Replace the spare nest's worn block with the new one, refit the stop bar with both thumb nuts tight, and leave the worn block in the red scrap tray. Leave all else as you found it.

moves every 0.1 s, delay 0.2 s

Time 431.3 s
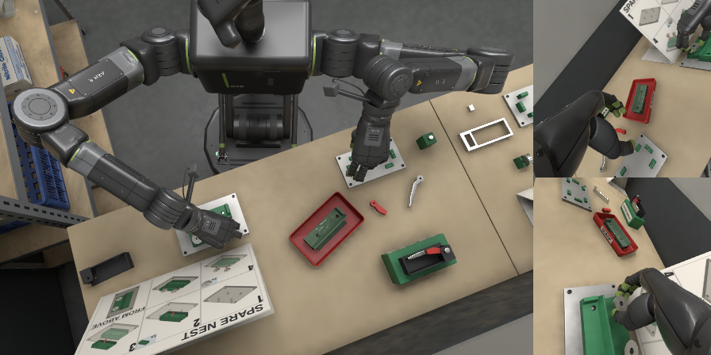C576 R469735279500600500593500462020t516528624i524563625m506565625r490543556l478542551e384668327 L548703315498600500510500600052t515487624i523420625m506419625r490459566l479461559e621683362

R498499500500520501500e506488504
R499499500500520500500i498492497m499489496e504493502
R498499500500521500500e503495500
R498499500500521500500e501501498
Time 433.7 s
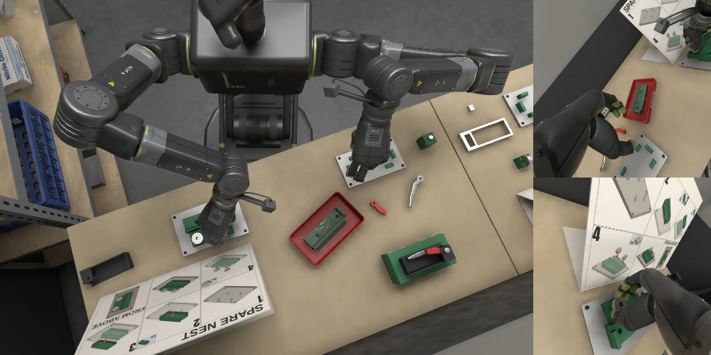C576 R471735278501600500447500415020t516527624i524562625m506564624r490543556l478542551e414652321 L548703315498600500510500600052t515487624i523420625m506419625r490459566l479461559e621683361

R497499502501521500500e508517487
R497499502501521501500
R498500502501521501500
R498499502501521501500
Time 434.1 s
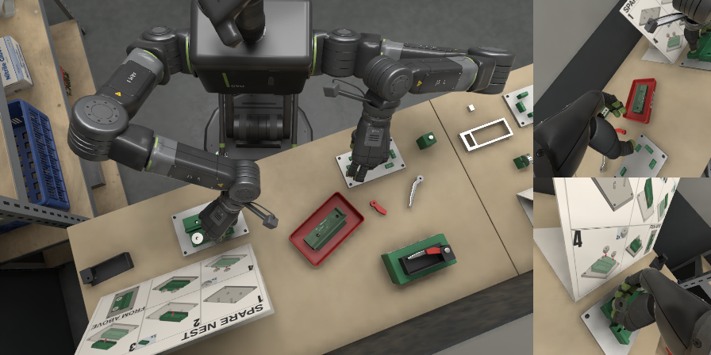C576 R471735277501600500425501434020t516527624i524561625m506564624r490543556l478542551e418657317 L548703315498600500510500600052t515487624i523420625m506419625r490459566l479461559e621683362

R498499502501521500500
R498499502501521500500
R498499503501521500500
R498499503501521501500e514503498
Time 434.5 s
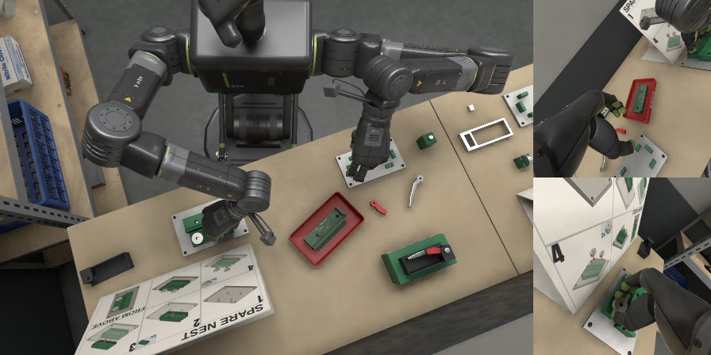C576 R470735277501600500408501462020t515527624i524561625m506564624r490543556l478542551e425660314 L548703315498600500510500600052t515487624i523420625m506419625r490459566l479461559e621683362

R498499503501520501500e516499500
R499499503501519500500
R499499503500513500500
hold
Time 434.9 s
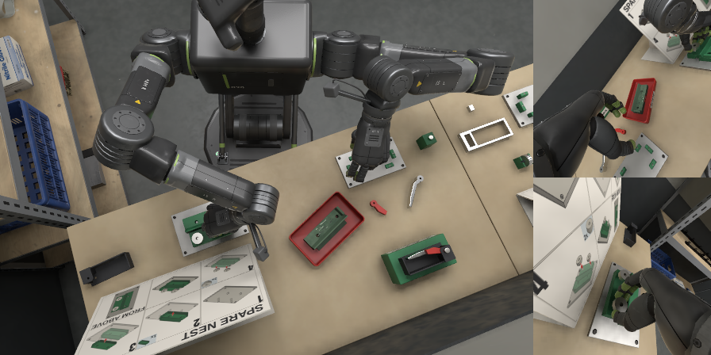C576 R470735277500600500401500489020t515527624i523561625m506564624r490543556l478542551e430660314 L548702315498600500510500600052t515487624i523420625m506419625r490459566l479461559e621683362

R499499503501501500500
hold
hold
R499499503501507500500
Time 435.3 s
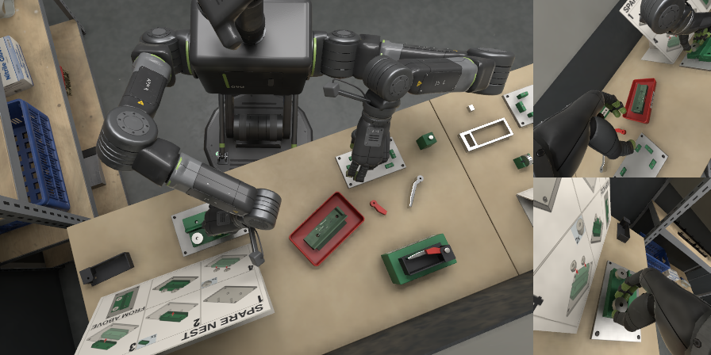C576 R470735277500600499400500494020t515527624i523561625m506564624r490543556l478542551e430661313 L548703315498600500510500600052t515487624i523420625m506419625r490459566l479461559e621683362

R499499503501515500500
R499499503501516500500
R499499503501512500500
R499499503500507500500
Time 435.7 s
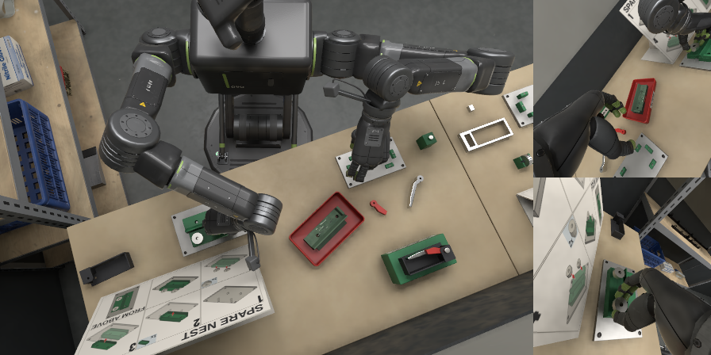C576 R470735277500600500400500510020t515527624i523561625m506564624r490543556l478542551e432662312 L548703315498600500510500600052t515487624i523420625m506419625r490459566l479461559e621683362

Rt501519495i499495498m500492497
hold
hold
R499497502
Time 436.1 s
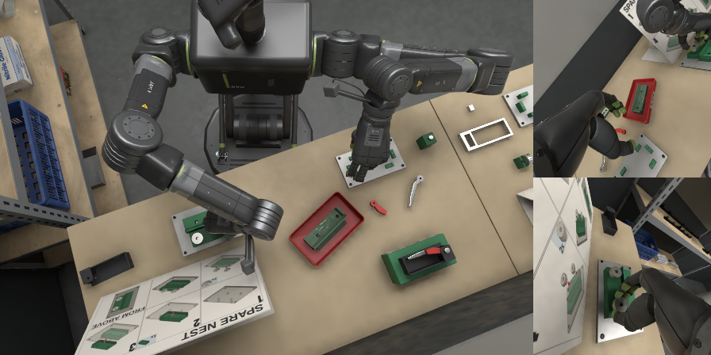C576 R470735277500600499401500516021t515527625i524561625m506564625r490543556l478542551e432663312 L548703315498600500510500600052t515487624i523420625m506419625r490459566l479461559e621683362

R499496502
R499496503
R499496503
hold
hold
R499495503
R499494503
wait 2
Rt501514497i499495499m500493498
Rt500505499i500498499m500498499
Rt500499500i500501500m500501500
hold
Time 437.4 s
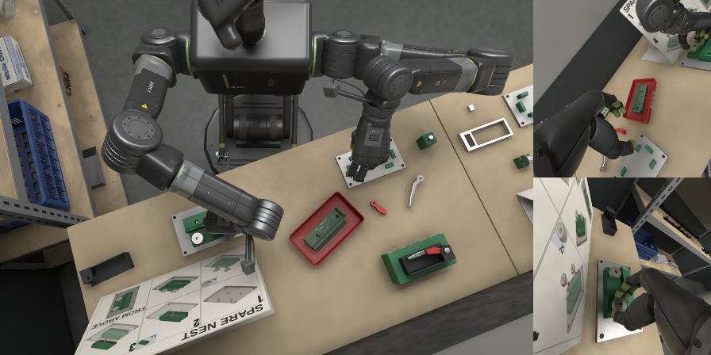C576 R470735277500600499401500516021t515527625i524562625m506564625r490543556l478542551e432663312 L548703315498600500510500600052t515487624i523420625m506419625r490459566l479461559e621683362

Rt500499500i500502500m500502500
Rt500499500i500502500m500503500
Rt499496499i500506500m500506500r500499501l500499501
Rt499492499i500510500m500508500r500498504l500500503
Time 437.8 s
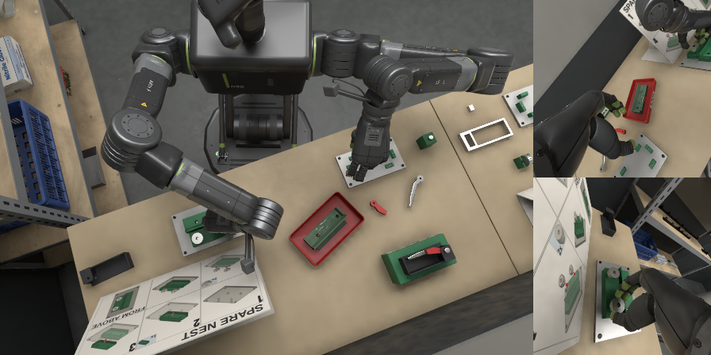C576 R470734277500600500401500516027t515524625i524564625m506567625r490543556l478542551e432662312 L548703315498600500510500600052t515487624i523420625m506419625r490459566l479461559e621683362

Rt500495499r500499503l500499504
Rt500498500m500504500r500499506l501497504
Rr500499505l501497504
Ri500501500r500499505l501499504
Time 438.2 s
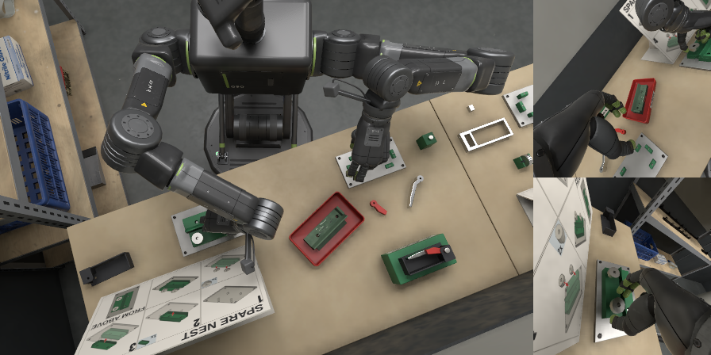C576 R470734277500600500401500516041t515518624i524573625m506574625r490541560l478541555e432662312 L548703315498600500510500600052t515487624i523420625m506419625r490459566l479461559e621683362

R499499501500499500500i500501501r500500502
R500500501500492500500r500500502
R501500502500483499500l500500501e497493504
R500500502500469499500
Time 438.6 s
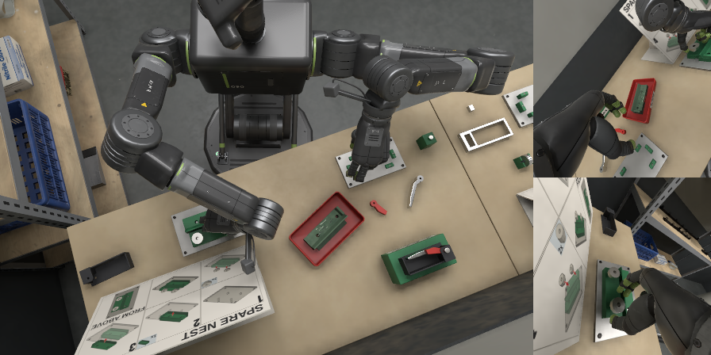C576 R470734277500600500401500514042t515518624i524575625m506575625r490540565l479539559e432662312 L548703315498600500510500600052t515487624i523420625m506419625r490459566l479461559e621683362

R499499502500458500500
R499499501500451500500e475488509
R499499501500450500500
R499499501500450500500
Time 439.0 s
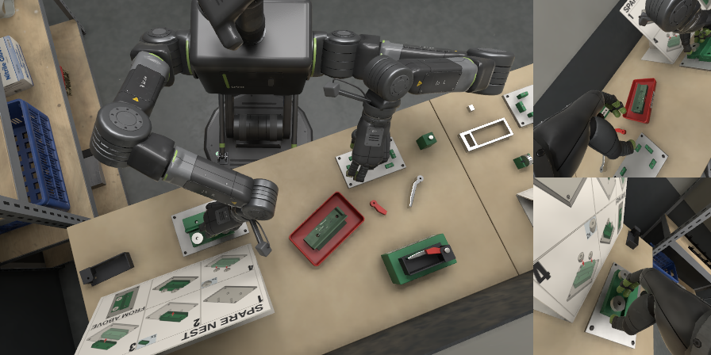C576 R471735278500600501409500459042t515518624i524575626m506575625r490540566l479539560e425658315 L548703315498600500510500600052t515487624i523420625m506419625r490459566l479461559e621683361

R499499501500450499500e460497511
R499499501499450499500
R498499501499450499500
R498499501500449500500e451512514
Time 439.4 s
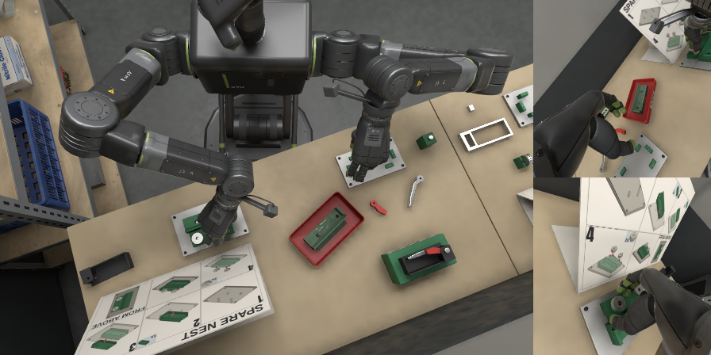C576 R471735278500600501449501414042t515518624i524575626m506575625r490540566l479539560e414656318 L548703315498600500510500600052t515487624i523420625m506419625r490459566l479461559e621683361

R498499501500450500500
R499499501500451499500e458516515
R499499501500452499500
R499498500500456499500
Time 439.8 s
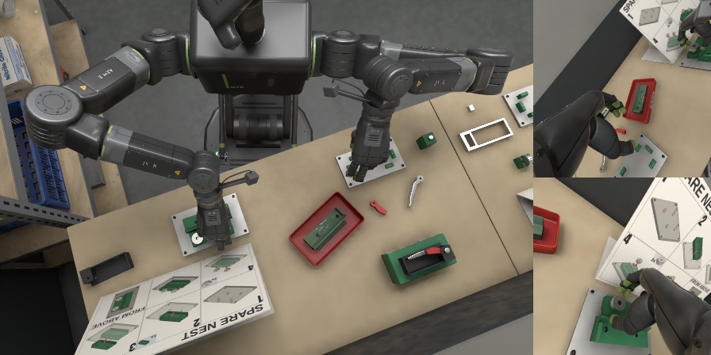C576 R470735279499600501518501402042t515518624i524575626m506575625r490540566l479539560e395660324 L548703315498600500510500600052t515487624i523420625m506419625r490459566l479461559e621684362

R499500500500460499500
R499499499500462499500
R499499499500462499500
R499499500500462499500
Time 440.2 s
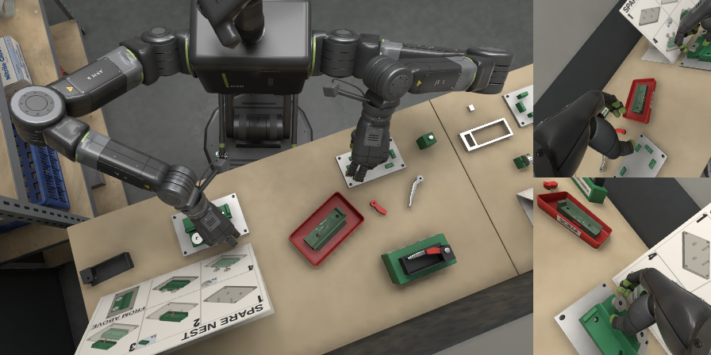C576 R469735279499600500571501430042t515518624i524575626m506575625r490540566l479539560e384668328 L548703315498600500510500600052t515487624i523420625m506419625r490459566l479461559e621683362

R499500501500459500500
R499500501500455500500
R500499501500452500500
R500499501500450500500e526520477
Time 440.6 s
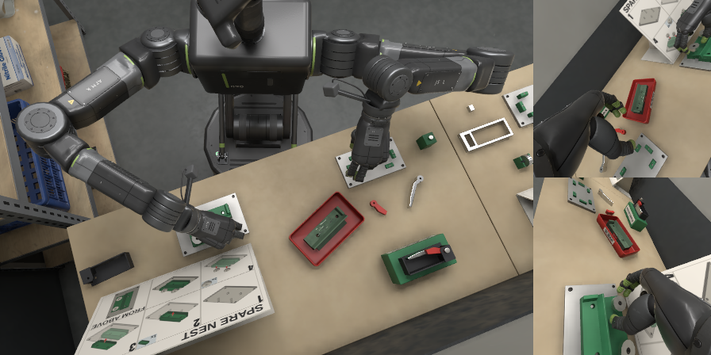C576 R469735279499600500597501477042t515518624i524575626m506575625r490540566l479539560e381680324 L548703315498600500510500600052t515487624i523420625m506419625r490459566l479461559e621683362

R500499501500449500500
R500499501500449500500e539509476
R500500501500449500500
R499500501500449500500e546502480
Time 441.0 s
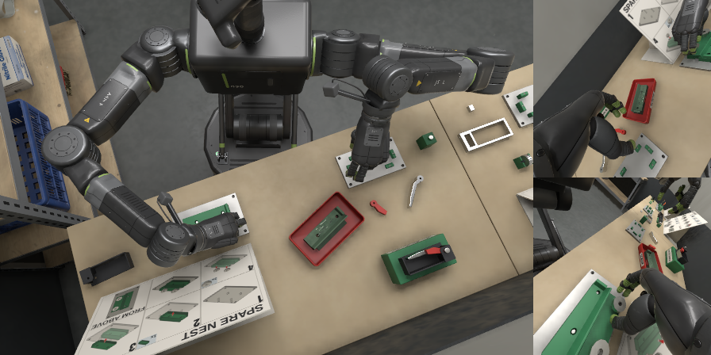C576 R468734278500600500589500545042t515518624i524575626m506575625r490540566l479539560e390689315 L548703315498600500510500600052t515487624i523420625m506419625r490459566l479461559e621683362

R499500501500456500500
R500501501499468501500
R499502501499480501500
hold
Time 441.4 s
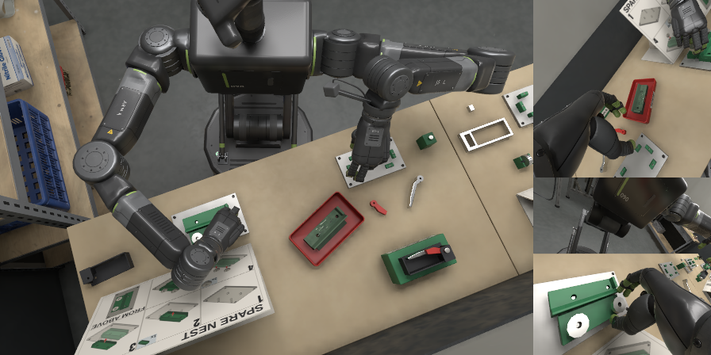C576 R469735278501600501540499592042t515518624i524575626m506575625r490540566l479539560e409692307 L548703315498600500510500600052t515487624i523420625m506419625r490459566l479461559e621683362

hold
hold
hold
R500499501t500503500i500496500m500497500
Rt500505500i500494500m500495500
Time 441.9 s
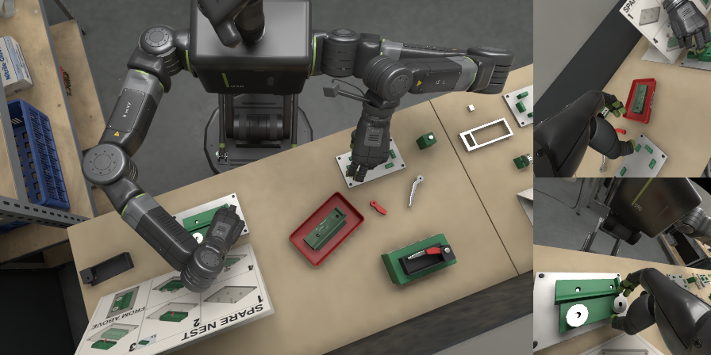C576 R469735278500600500533500594042t515518624i524575626m506575625r490540566l479539560e411692306 L548703315498600500510500600052t515487624i523420625m506419625r490459566l479461559e621683362

Rt500505500i500494500m500495500
Rt500505500i500493500m500495500
Rt500504500i500493500m500495500
Rt500504500i500493500m500495500
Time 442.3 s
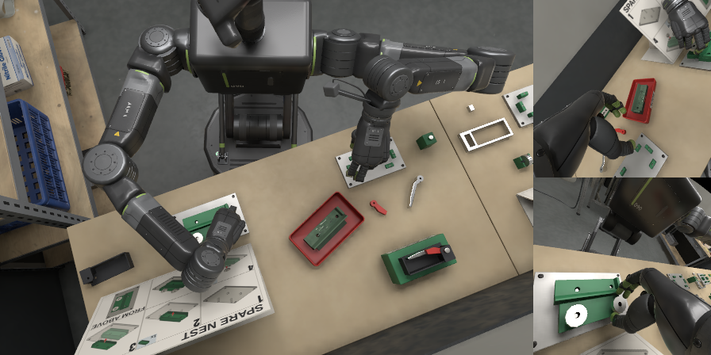C576 R469735278500600500533500594033t515522624i524570626m506571625r490540566l479539560e411692306 L548703315498600500510500600052t515487624i523420625m506419625r490459566l479461559e621683362

Rt500500499i500493500m500495500
Rt500499500i499498499m500495500
Rt500504499i499496498m500499499
Rt501512498i499493498m500498498r500500498l500500498
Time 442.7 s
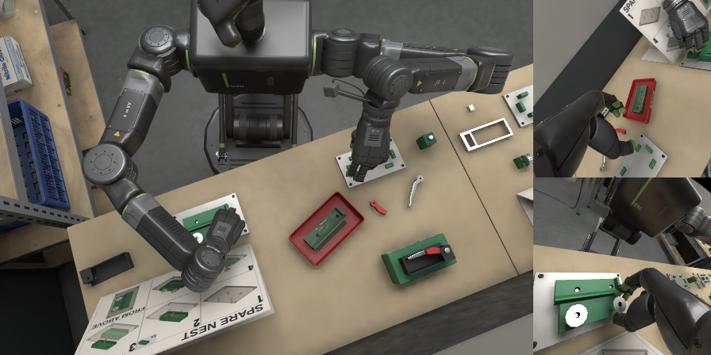C576 R469735278500600500533500594025t515524624i524563626m506564626r490540566l479539560e411692306 L548703315498600500510500600052t515487624i523420625m506419625r490459566l479461559e621683362

Rt502518496i499490498m500495498r500500497l501500497
Rt502516496i498490497m500494498r500500497
Rm500493498r500500497l501501497
Rt501512497i498491497m500495498r500500497
R499499501500504500500r500500497l500500498
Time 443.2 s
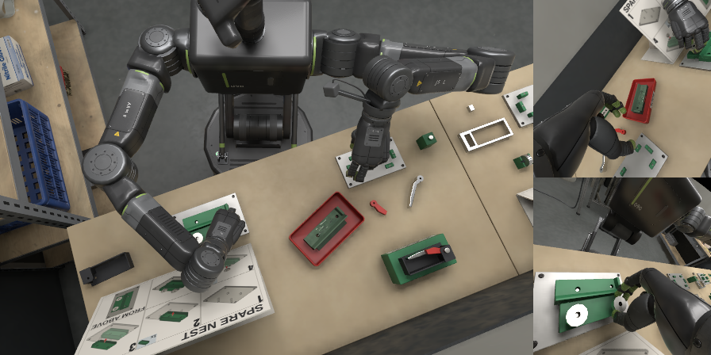C576 R469735278500600500533500594022t515527624i524563626m506564625r490540563l479539557e411692306 L548703315498600500510500600052t515487624i523420625m506419625r490459566l479461559e621683362

R499499501500511500500i498492498r500500497l500500498
R499499500500521500500l500500498e482498505
R499500500500531500500t502512497r500501497l500501498
R499500501500538500500
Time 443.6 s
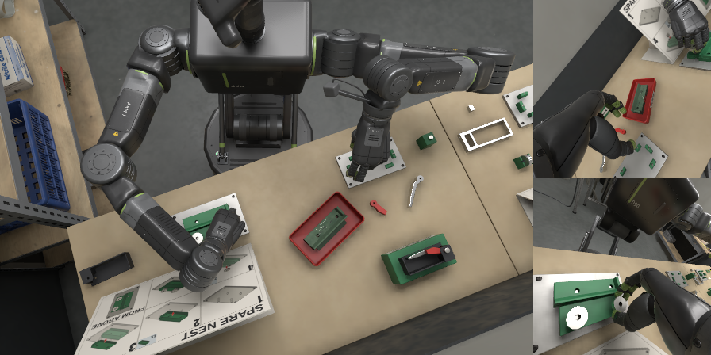C576 R469735278500600500539500592022t514527624i524563626m506564625r490540560l479540554e409692307 L548703315498600500510500600052t515487624i523420625m506419625r490459566l479461559e621683362

R499499501500540500500t503514497i498490497m499494498l500501499e464497516
R498500501500541500500t503516496i498489497m499493498r500501499l500501499
R498499501499541499500t503517495i498489496m500492497
R498499501499541499500r500501499l500501499e469490521
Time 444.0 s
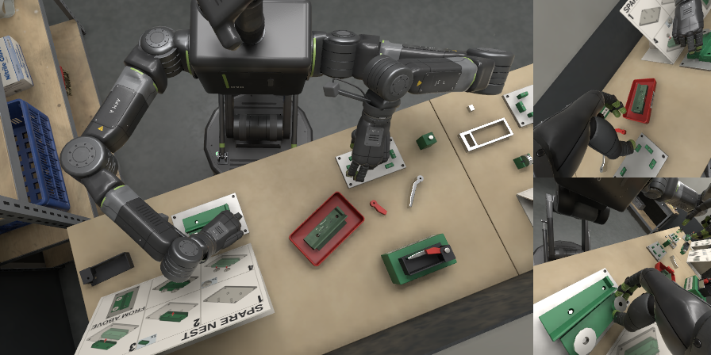C576 R469735278499600501577500564022t514527624i524563626m506564625r490541557l479541552e397691311 L548703315498600500510500600052t515487624i523420625m506419625r490459566l479461559e621684362

R498499500500541500500r499501499
R498499501500541500500
R498499501500541500500e483479518
R498499501499541500500
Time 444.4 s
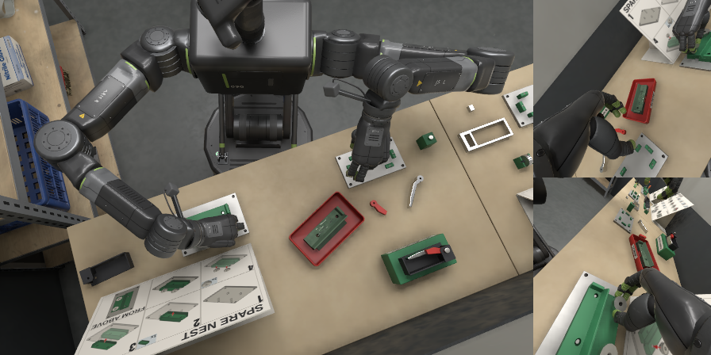C576 R469735278499600501599501512021t514528624i524563626m506564625r490542556l478542551e385687319 L548702315498600500510500600052t515487624i523420625m506419625r490459566l479461559e621683362

R498499501499540500500
R498499502499539500500e502466512
R498499502500538500500
R498499502500539500500
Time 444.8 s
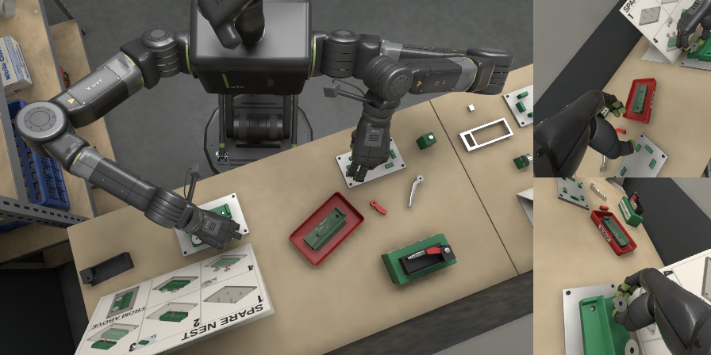C576 R469735279500600501590501456021t514528624i524563626m506565625r490542556l478542551e380678326 L548703315498600500510500600052t515487624i523420625m506419625r490459566l479461559e621683362

R498499501500540500500
R498499501500540501500e523480494
R499499502500541501500
R499499502500541501500
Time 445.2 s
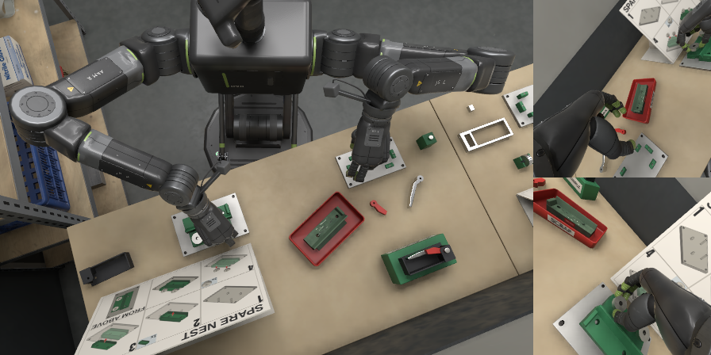C576 R470735279501600501555500416021t514528624i525563626m506565625r490542556l478542551e385667327 L548703315498600501510500600052t515487624i523420625m506419625r490459566l479461559e621683362

R499499501500541501500t504515496i498487496m500491496r500501500e537484488
R498499501500541501500
R498499502500541501500
R499499502500541501500e541491489
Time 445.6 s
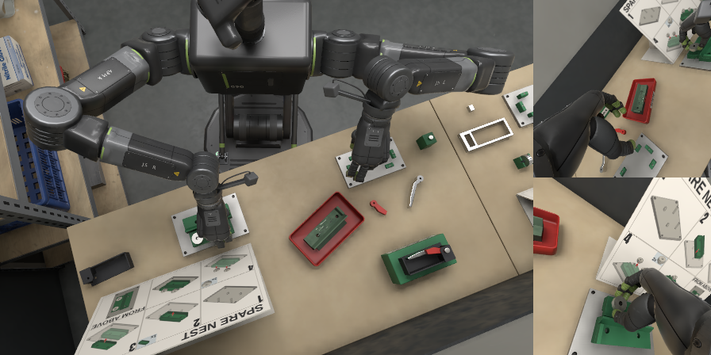C576 R470735279501600501502501400021t515528624i525563626m506565625r490542556l478542551e397660323 L548703315498600500510500600052t515487624i523420625m506419625r490459566l479461559e621683362

R499499502500541501500
R499499502500541501500
R499499502501541501500
R499499502501541501500e534503492
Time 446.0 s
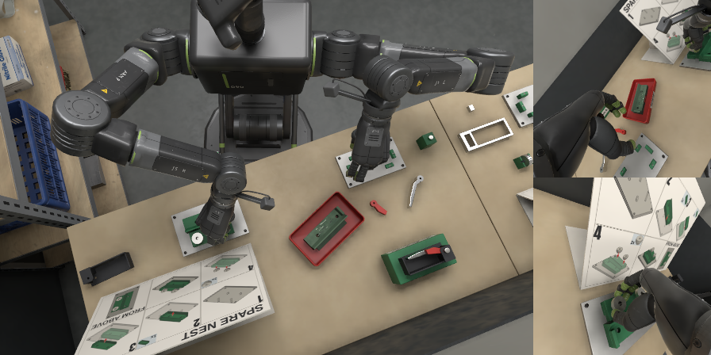C576 R470735278501600500447501415021t516528624i526563626m507564624r490543556l478542551e412657319 L548703315498600500510500600052t515487624i523420625m506419625r490459566l479461559e621683362

R499499502500540501500t501514496i497489497m499493498
R499498502500540501500t501513497i497490497m499494498
R499499502500540500500t501512497
R499499502500537500500t501513497i497489497
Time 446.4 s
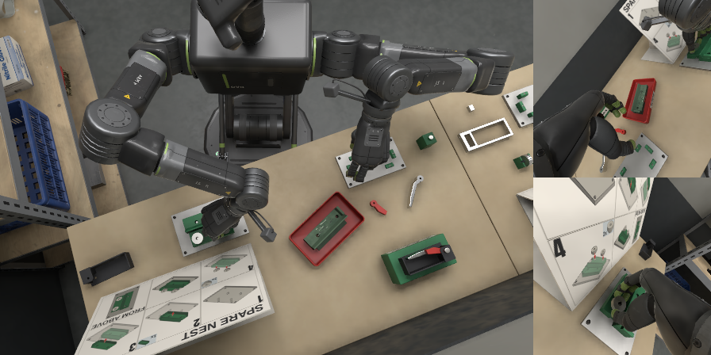C576 R470735278501600500407500464021t516528624i525563626m506564625r490543556l478542551e427659314 L548703315498600500510500600052t515487624i523420625m506419625r490459566l479461559e621683362

R499499502500529500500t501515496i497488496
R499499502501520500500t501517495m500493498e510505497
R499499502501510500500
R499499502500503500500m500494498
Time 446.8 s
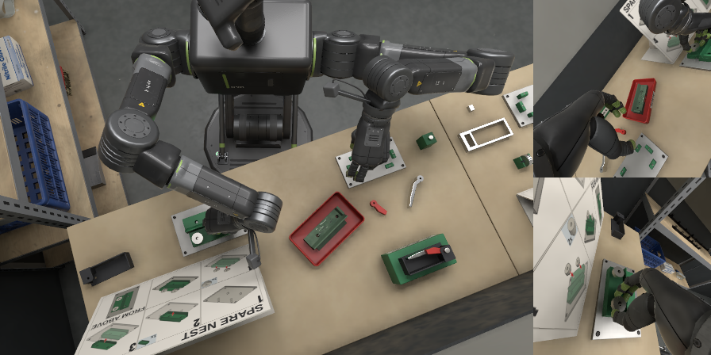C576 R470735277500600500400500507021t516527624i525563626m506563624r490543556l478542551e431662312 L548703315498600500510500600052t515487624i523420625m506419625r490459566l479461559e621683362

hold
hold
Rt500510498i498493498m500496499
Rt500502500i500499500m500499500
Rt500499500i500501500m500501500
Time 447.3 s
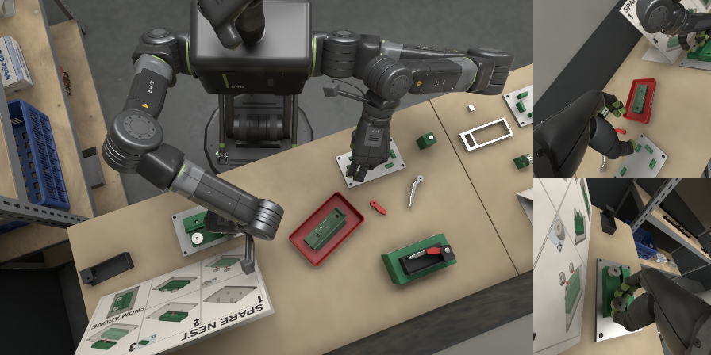C576 R470735277500600500401500517022t516526625i525563626m506563625r490543556l478542551e433663312 L548703315498600500510500600052t515487624i523420625m506419625r490459566l479461559e621683362

Rt500499500i500501500m500502500
Rt500498500i500502500m500502500
Rt500498500i500502500m500503500
Rt499493500i499510499m500507500r500499502l500499502
R499499500i499511499m500509500r500497504
Rt499496500i499507499r500498506l501498505
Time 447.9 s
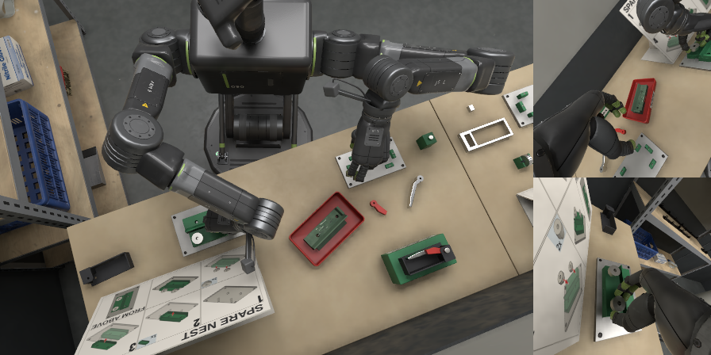C576 R470735278500600500401500516027t516524625i525566626m506566625r490543556l478542551e433663312 L548703315498600500510500600052t515487624i523420625m506419625r490459566l479461559e621683362

Rm501504500r500499504l500499503
Rl501498503
Rm501502500r500500502l501498503
R499498501500497500500l501499504
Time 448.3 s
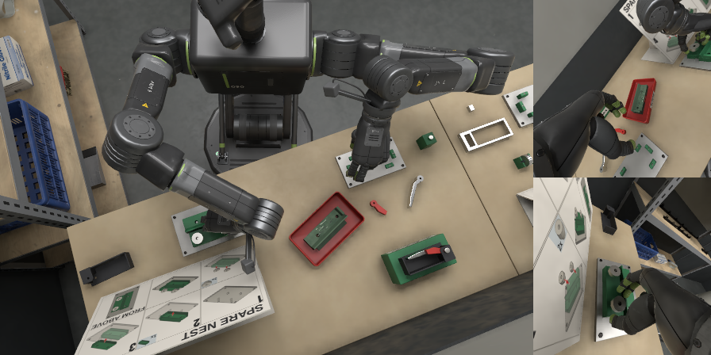C576 R470735278500600500401500516041t515518625i524576625m506574625r490540562l478540555e433663312 L548703315498600500510500600052t515487624i523420625m506419625r490459566l479461559e621683362

R499497501500490500500m500502501r500500502l500500502
R499496501500479500500m500500501r500500502
R499497501500465499500r500500502l500501501
R499498501500455499500m500499500e479487508
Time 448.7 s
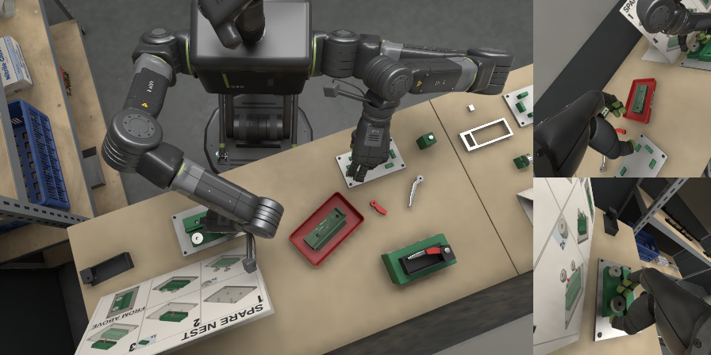C576 R470735278500600500401500510043t515518625i524576625m507576625r490540564l479538559e432662313 L548703315498600500510500600052t515487624i523420625m506419625r490459566l479461559e621683362

R499499501499450499500
R499499501499449500500
R500499501500450500500e464495510
R500498501500450500500
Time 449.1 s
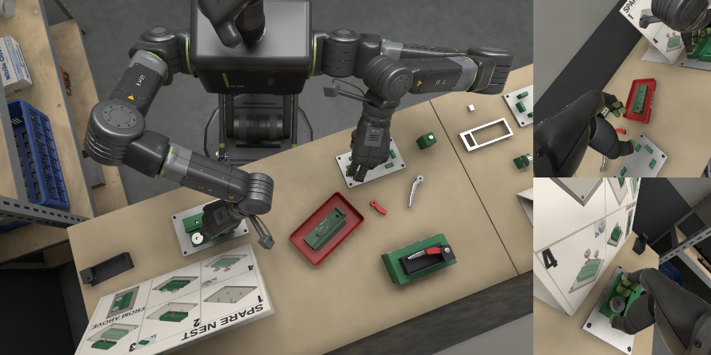C576 R470735278501600500411501455042t515518625i524576625m507575626r490540566l479539560e424658316 L548702315498600500510500600052t515487624i523420625m506419625r490459566l479461559e621683362

R499499501500450500500e456503513
R499499501500449499500i500499500
R499499501500450499500e452512514
R499498501500451499500
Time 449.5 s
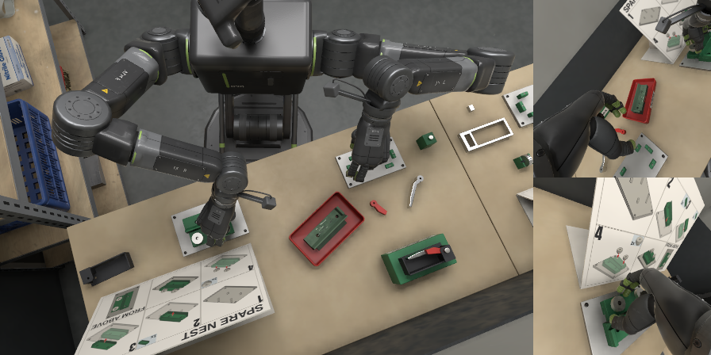C576 R470735279500600501462501407042t515518625i524576625m507575626r490540566l479539560e408657320 L548703315498600500510500600052t515487624i523420625m506419625r490459566l479461559e621683362

R499499501500451499500
R498501501500453499500e466520512
R498499500500457499500
R499499500500461499500
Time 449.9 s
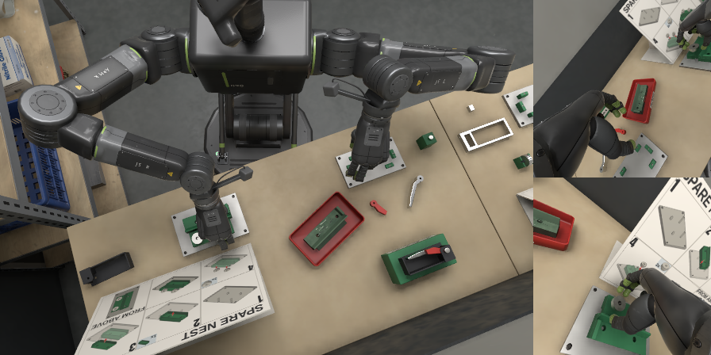C576 R470735279499600501531501405042t515518625i524575625m507575626r490540566l479539560e390663325 L548703315498600500510500600052t515487624i523420625m506419625r490459566l479461559e621683362

R499499499500462499500
R499499499500462499500
R499499500500461499500
R499499501500458500500
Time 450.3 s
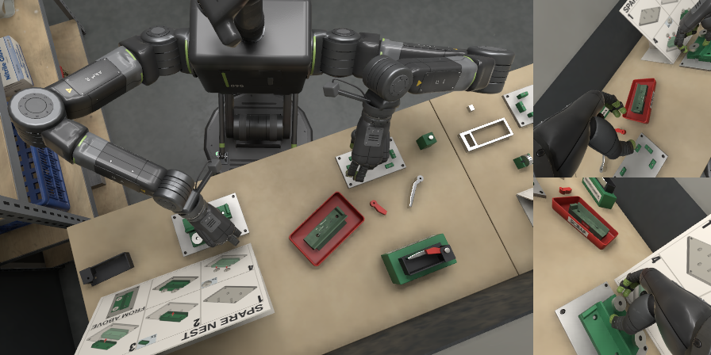C576 R469735279499600501578501437042t515518625i524575625m507575626r490540566l479539560e382671327 L548703315498600500510500600052t515487624i523420625m506419625r490459566l479461559e621683362

R500500501500454500500
R500499501500451500500
R500499501500450499500
R500499501500450499500e534512476
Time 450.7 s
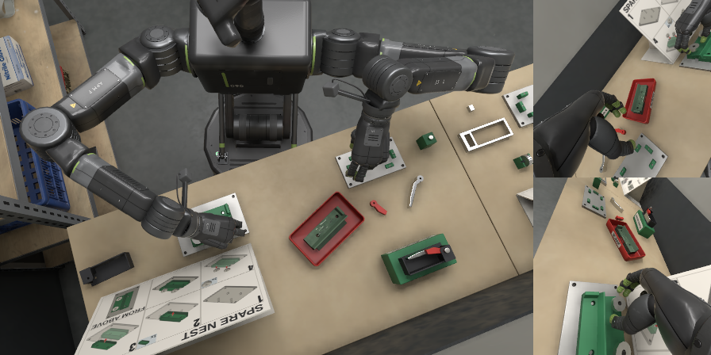C576 R469735279499600501600501499042t515518625i524575625m507575626r490540566l479539560e385687320 L548703315498600500510500600052t515487624i523420625m506419625r490459566l479461559e621683362

R500499501500449500500
R500499501499449500500
R500499501499450500500e546501481
R499501501499458501500
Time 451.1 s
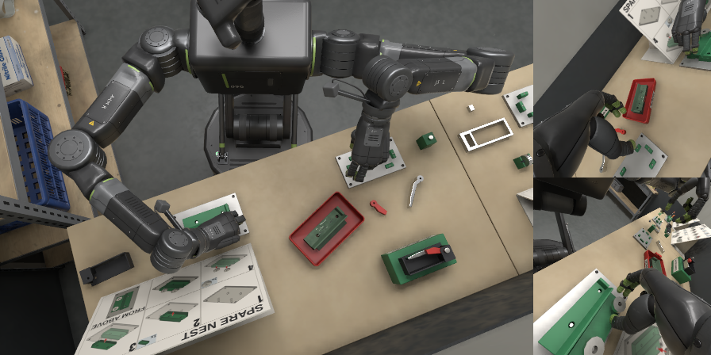C576 R469735278500600501582499557042t515518625i524575625m507575626r490540566l479539560e395691312 L548703315498600500510500600052t515487624i523420625m506419625r490459566l479461559e621683362

R499502501499470501500
R498502501500484501500
hold
hold
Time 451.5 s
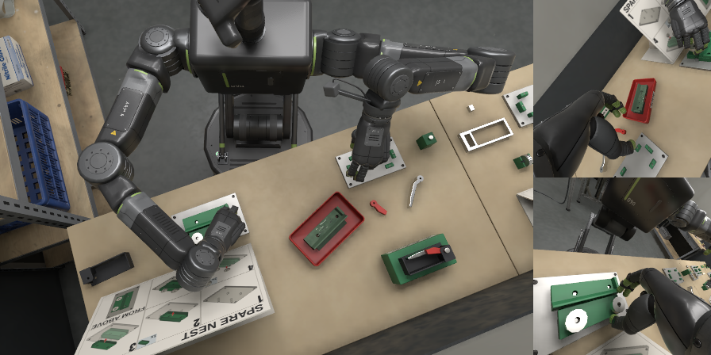C576 R469735278501600500538499593042t515518625i524575625m507575626r490540566l479539560e410692307 L548703315498600500510500600052t515487624i523420625m506419625r490459566l479461559e621683362

hold
hold
Rt500505499i500496500m500495499
Rm500494499
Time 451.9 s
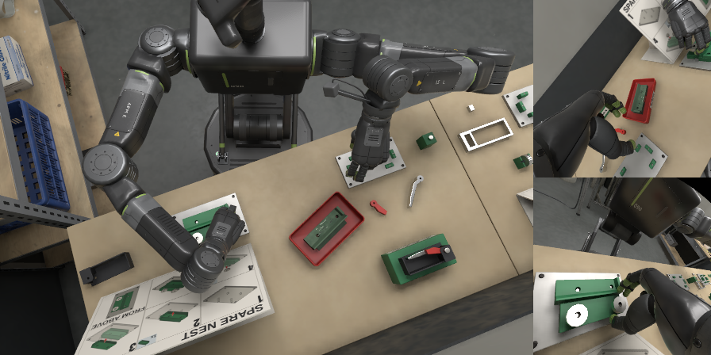C576 R469735278500600501533499594042t515518625i524575625m507575626r490540566l479539560e411692306 L548703315498600500510500600052t515487624i523420625m506419625r490459566l479461559e621683362

Rt500505500i500496500m500494500
Ri500496500m500495500
Rt500503500i500496500m500495500
Rt500504500i500496500m500495500
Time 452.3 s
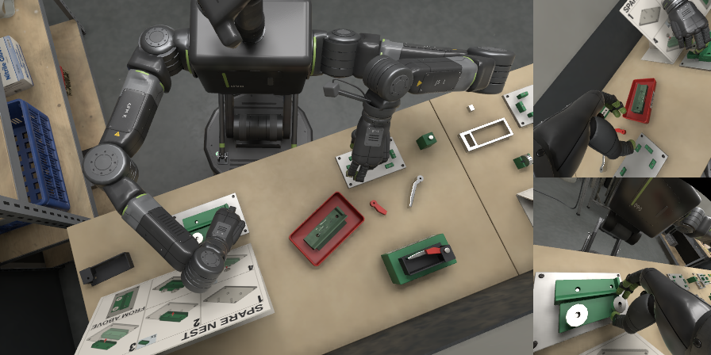C576 R469735278500600501533499594031t515523624i524570625m507569625r490540566l479539560e411692306 L548703315498600500510500600052t515487624i523420625m506419625r490459566l479461559e621683362

Rt500504500i500496500m500495500
Rt500499500i500496500m499500500
Ri500496500
R499500501t500503499i499500500m500498499
Rt500510498i499497499m500495498r500500499l500500498
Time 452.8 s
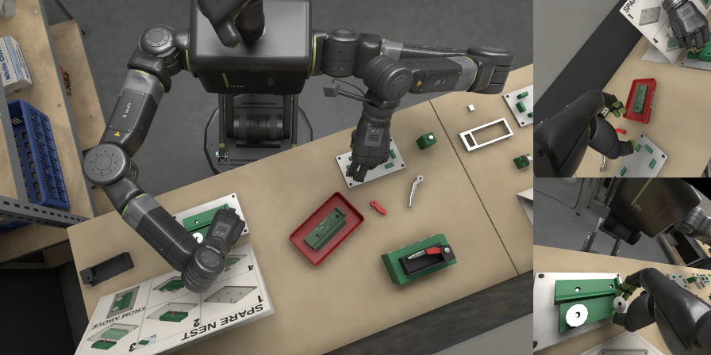C576 R469735278500600501533499594025t515524625i524565625m506565626r490540566l479539560e411692306 L548703315498600500510500600052t515487624i523420625m506419625r490459566l479461559e621683362

Rt501512498i499496499m500494499r500500497
Rt501512497i499495498m500494498l501500497
Rt501512497i499494498m500494498r500500497
R499499501500506500500r500500497l501501497
R499499501500514500500t501512497
R499500501499525500500t501513497m500493497r500500497l500500498e477498507
